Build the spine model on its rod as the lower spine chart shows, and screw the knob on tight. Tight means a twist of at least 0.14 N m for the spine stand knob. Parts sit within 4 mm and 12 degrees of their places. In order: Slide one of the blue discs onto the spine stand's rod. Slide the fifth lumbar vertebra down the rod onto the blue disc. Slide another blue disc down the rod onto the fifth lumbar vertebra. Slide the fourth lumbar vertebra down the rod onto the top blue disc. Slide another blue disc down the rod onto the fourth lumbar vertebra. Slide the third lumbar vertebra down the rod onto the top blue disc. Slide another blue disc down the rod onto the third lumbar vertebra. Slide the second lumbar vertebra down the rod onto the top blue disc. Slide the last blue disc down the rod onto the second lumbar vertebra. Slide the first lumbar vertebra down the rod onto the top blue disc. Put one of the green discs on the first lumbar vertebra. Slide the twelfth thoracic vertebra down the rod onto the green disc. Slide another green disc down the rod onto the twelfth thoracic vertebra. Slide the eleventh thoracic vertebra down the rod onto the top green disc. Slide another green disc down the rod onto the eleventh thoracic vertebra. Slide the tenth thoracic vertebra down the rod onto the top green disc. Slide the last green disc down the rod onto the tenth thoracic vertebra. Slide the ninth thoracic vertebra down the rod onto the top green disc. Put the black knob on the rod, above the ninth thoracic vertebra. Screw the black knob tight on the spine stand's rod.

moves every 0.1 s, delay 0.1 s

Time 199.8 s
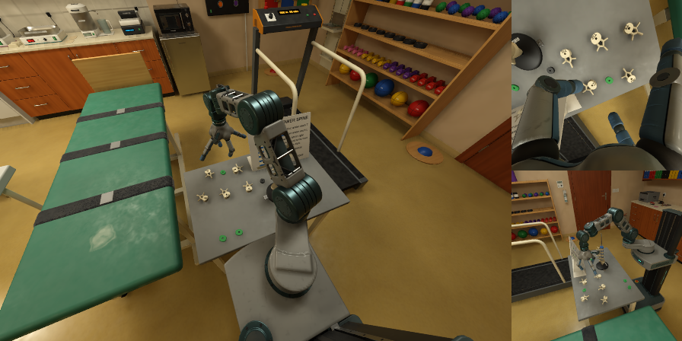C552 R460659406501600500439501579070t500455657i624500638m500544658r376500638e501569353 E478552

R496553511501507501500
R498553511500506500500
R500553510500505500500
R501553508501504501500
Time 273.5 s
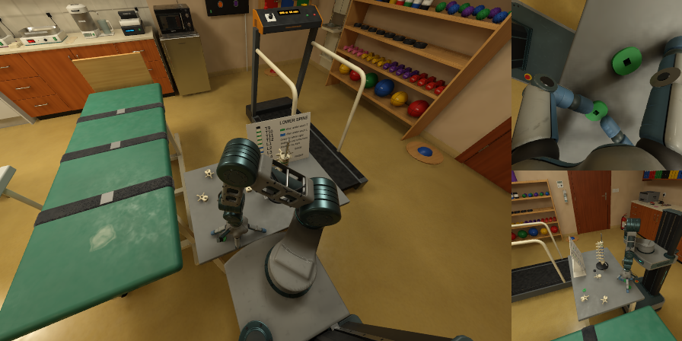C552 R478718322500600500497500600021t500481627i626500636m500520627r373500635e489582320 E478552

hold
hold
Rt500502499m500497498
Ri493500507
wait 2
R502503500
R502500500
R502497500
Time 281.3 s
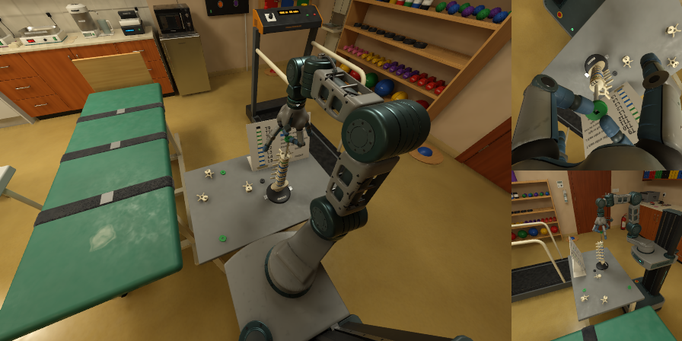C552 R532617378500600500459500591020t500481627i602500653m500519627r395500652e554550309 E478552

R500502500
R500503500
R500503500
hold
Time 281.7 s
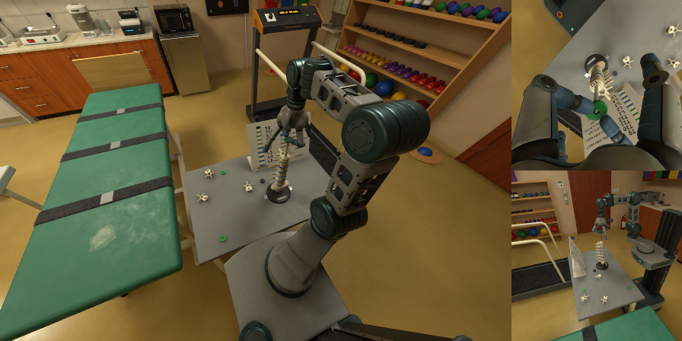C552 R532618378500600500459500591020t500481627i602500653m500519627r395500652e554550309 E478552

hold
hold
R500501501
R501502501
R501502500
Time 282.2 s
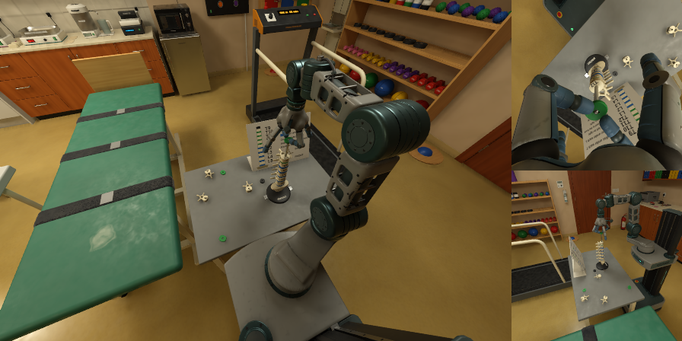C552 R532619378500600500459500591020t500481627i602500653m500519627r395500652e554550309 E478552

R500502500
R500502500
R500502500
R500503500
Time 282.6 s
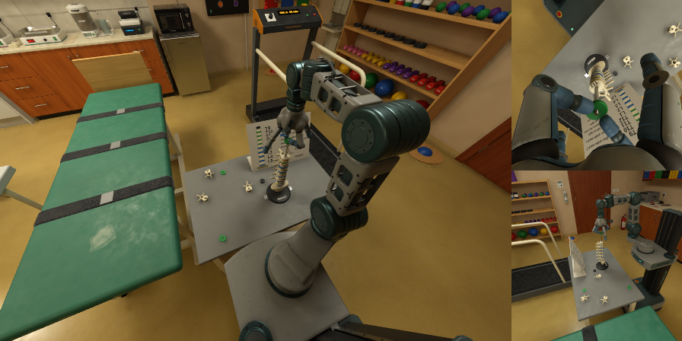C552 R532620378500600500459500591019t500481627i602500653m500519627r395500652e554550309 E478552

hold
R500503501
R500503501
R499503500
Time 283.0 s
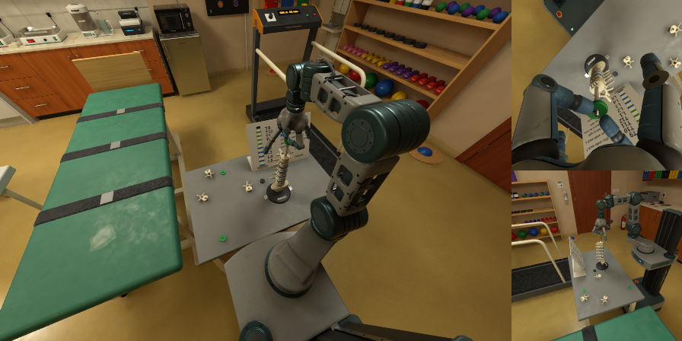C552 R533621378500600500459500591019t500481627i602500653m500519627r395500652e554550309 E478552

R499503500
R500502500
R500502500
R500503501
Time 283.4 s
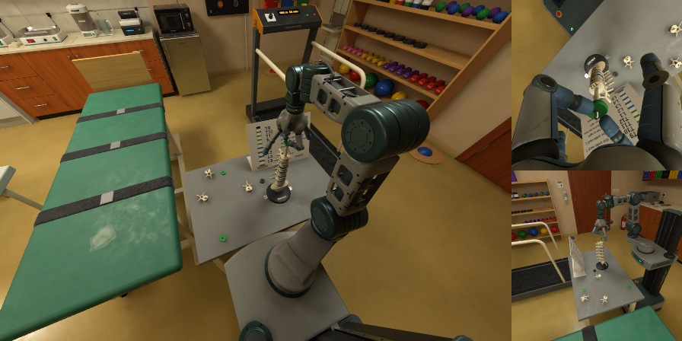C552 R532622378500600500459500591019t500481627i602500653m500519627r395500652e554550309 E478552

R500503501
R500503501
hold
R500503501
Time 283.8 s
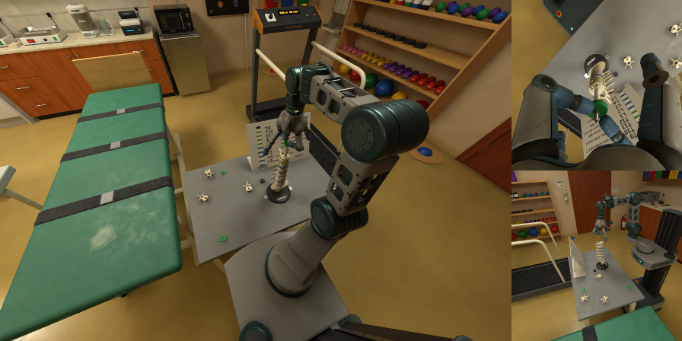C552 R532623378500600500459500591019t500481627i602500653m500519627r395500652e554550310 E478552

hold
R500502500
hold
hold
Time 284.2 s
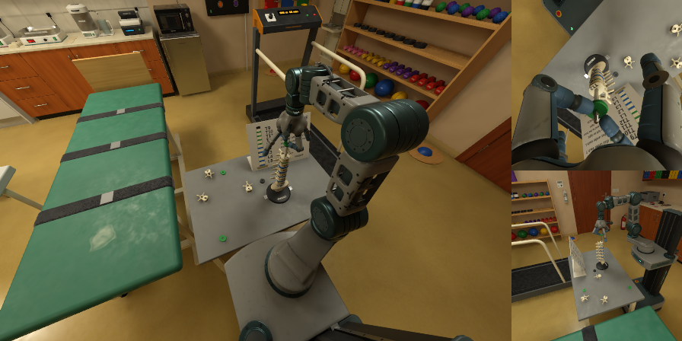C552 R532624378500600500459500591019t500481627i602500653m500519627r395500652e554550309 E478552

hold
R500501500
R500503500
R500506500
R500508500
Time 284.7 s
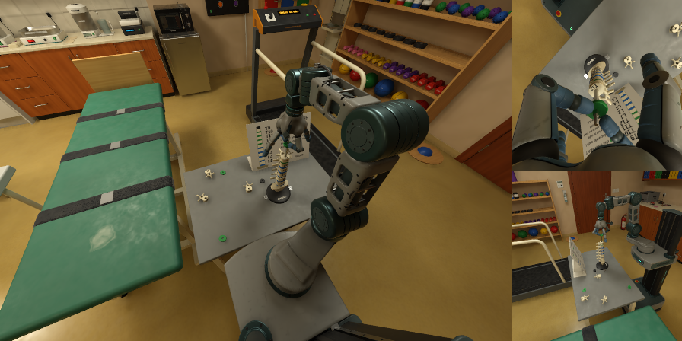C552 R532625378500600500459500591019t500481627i602500653m500519627r395500652e554550310 E478552

R500509500
R500510500
R500511500
R500511500
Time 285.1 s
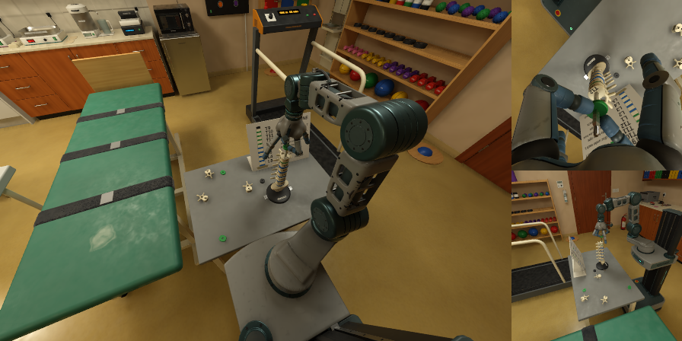C552 R532630378500600500459500591019t500481627i602500653m500519627r395500652e554550310 E478552

R500509500
R500507501
R500505500
R500503500
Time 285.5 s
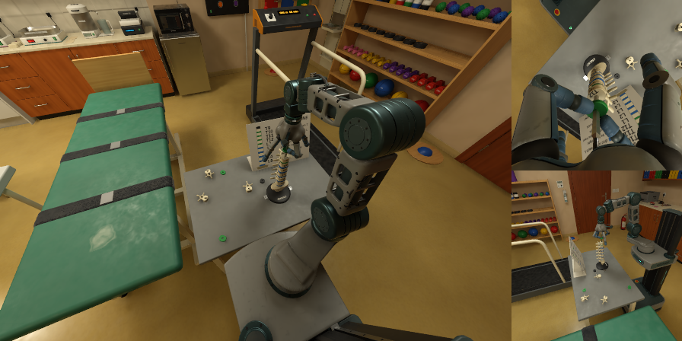C552 R532632378500600500459500591019t500481627i602500653m500519627r395500652e554550311 E478552

Rt500503498m500498499
hold
hold
Rt500501502i502500499m500500502r499500499
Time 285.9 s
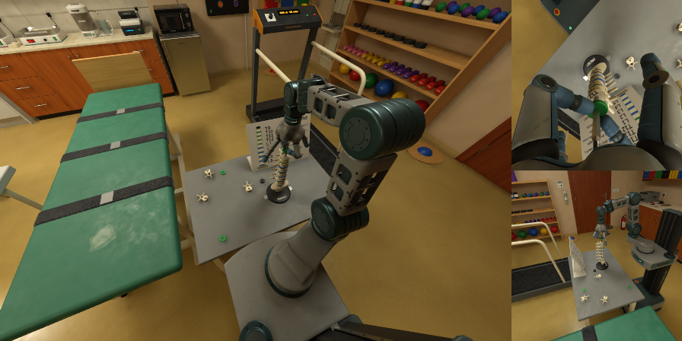C552 R532633378500600500459500591019t500481627i602500653m500519628r395500652e554550311 E478552

Rt500488517i507500496m500514518r494500496
Rt500464530i512500492m500543531r488500492
Rt500438527i514500491m500562527r486500490
Rt500439512i516500488m500557514r488500490
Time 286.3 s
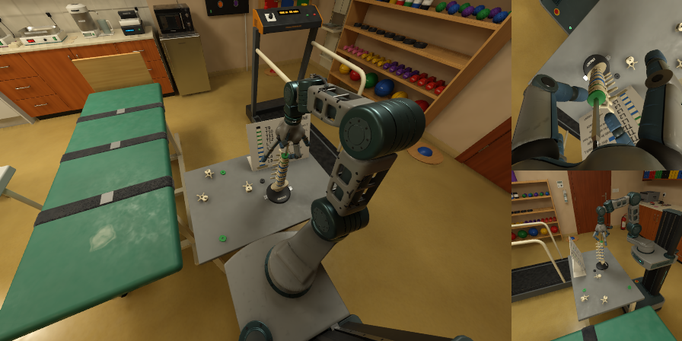C552 R532633378500600500459500591088t500447657i612500647m500553657r385500646e554550311 E478552

Rr492500493
Ri507500495r495500495
Rt500495499i503500497m500510498
hold
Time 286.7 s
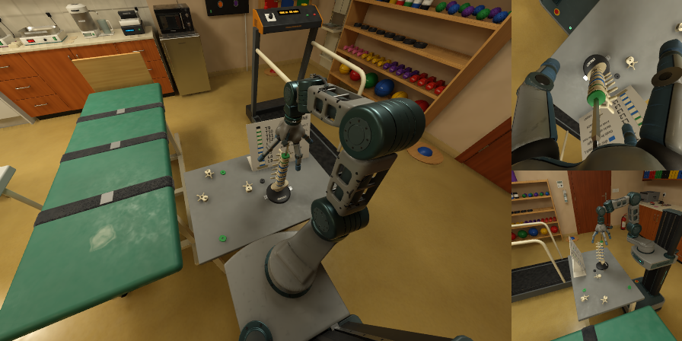C552 R532632378500600500459500591161t500407657i624500638m500591658r377500638e554550311 E478552

R500497500t500512500m500491499
R500492500t500512500m500489499
R499482501t500511499m500490499
R498471501t500510499m500491499
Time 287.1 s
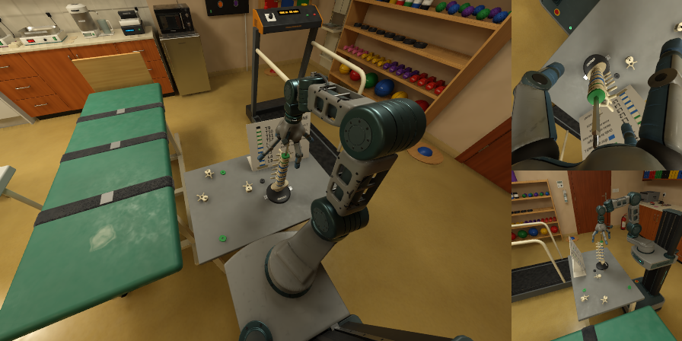C552 R532627378500600501459499591143t500420657i624500638m500581658r376500638e554550310 E478552

R497461501500498500500t500512500m500489500
R497453501499496500500t500513500m500488500
R494449501499492500500t500513500m500488500
R489450502500487499500t500512500m500489500
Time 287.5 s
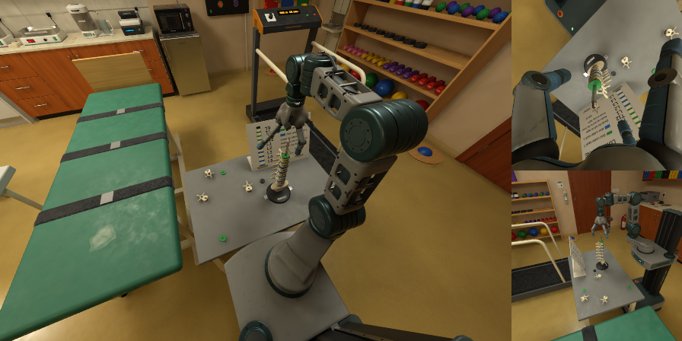C552 R531610379499600500454499589117t500434657i624500638m500569658r376500638e553550310 E478552

R477459503500484499500t500512500m500489500
R462473504499482500500t500512500m500488500
R452492505499482500500t500512500m500488500e481504522
R450511505500482500500t500512500m500488500
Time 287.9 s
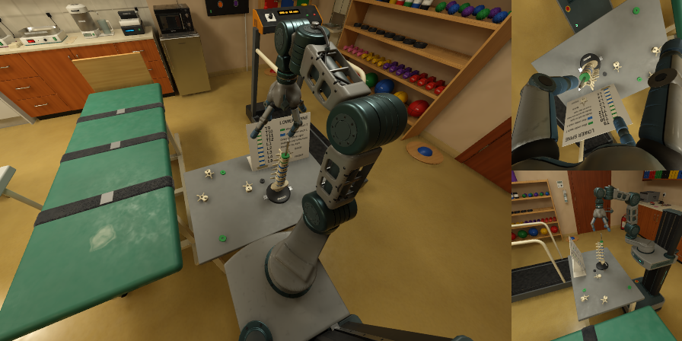C552 R517598380500600500434500575088t500449657i624500638m500556658r376500638e547550316 E478552

R456526504500482500500t500505500m500488500
R460536503500482500500t500505500m500489500
R466542502500482500500m500496499
R474547500500482500500t500508499i497500503m500493498r502500502
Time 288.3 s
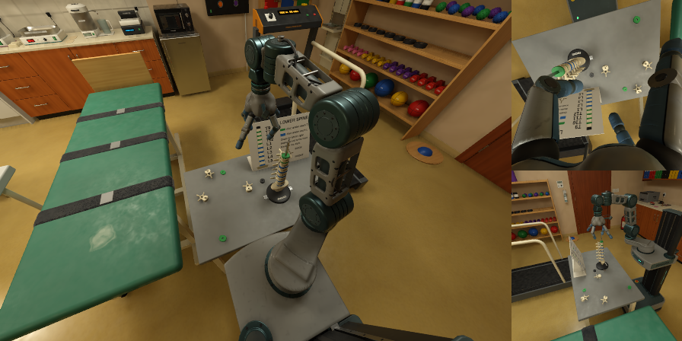C552 R501612382500600500417501556068t500457657i624500638m500544658r376500638e540552322 E478552

R480550500500482500500t500501500i499500500m500497500r500500501
R485552501500482501500t500503499i498500502m500492499r502500502
R490553501501482501500t500498501i502500498m500500501r499500499
R493554501501482501500
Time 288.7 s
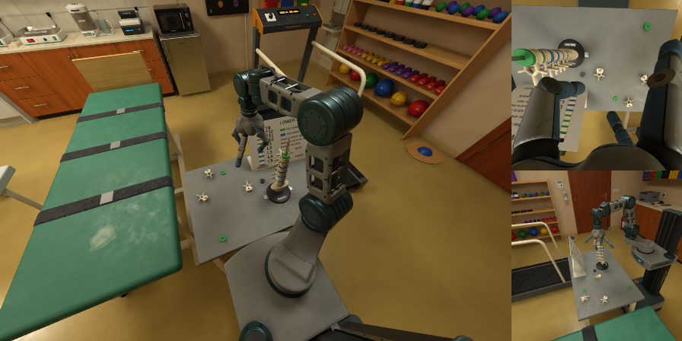C552 R494633382501600499405501532060t500460657i622500640m500539657r378500639e536554326 E478552

R494554501501482501500
R495555502500482501500
R497555501500482500500
R498554500501483500500
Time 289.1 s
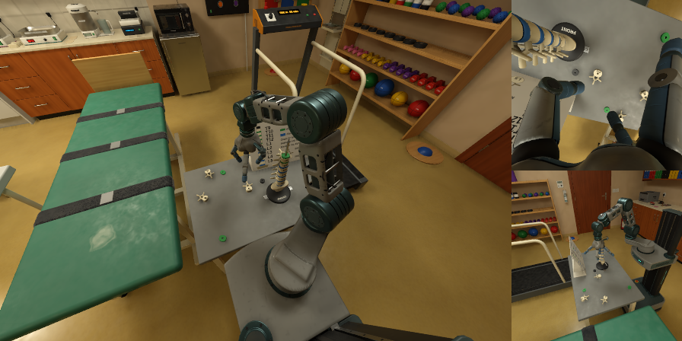C552 R492656383500600499400500506064t500459658i624500638m500541658r376500638e530558332 E478552

R498553499501483500500
R499554499501482501500
R500555499500483501500
R500554500500486500500
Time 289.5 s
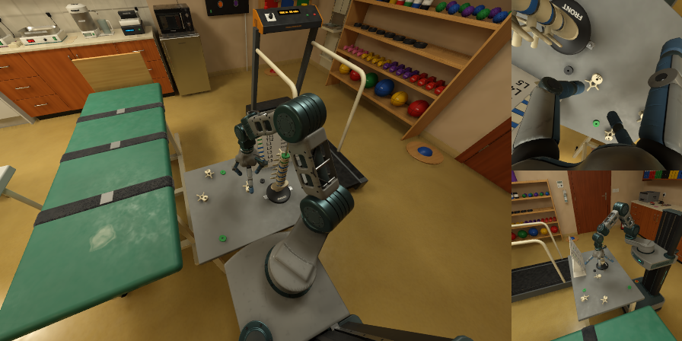C552 R491678383500600499402500481064t500459658i624500638m500541658r376500638e524565341 E478552

R500549500501490500500
R500541501
R501530500
R500519500
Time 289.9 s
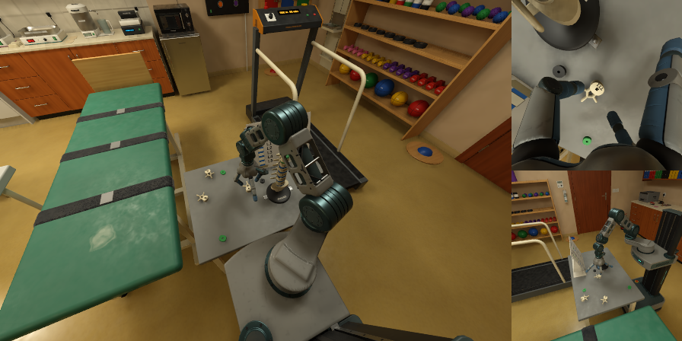C552 R491696383500600500404500472064t500459658i624500638m500541658r376500638e518574348 E478552

R500509500
R500503500
hold
hold
R500503500
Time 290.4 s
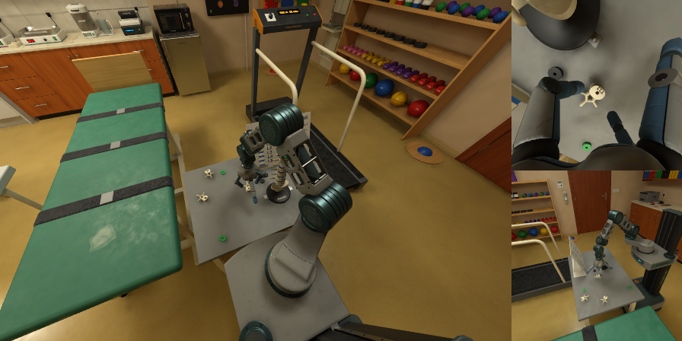C552 R491698383500600500404500473064t500459658i624500638m500541658r376500638e517575349 E478552

R500506500
R499511500500501500500
R499515499
R499518499500502500500
